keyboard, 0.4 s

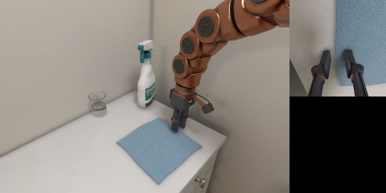R 116 442 508, -7 100 -6, -75 -9 -65, 25. Camera 1326, 0 54 84, 100 1 0

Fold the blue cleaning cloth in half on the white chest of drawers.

> f8
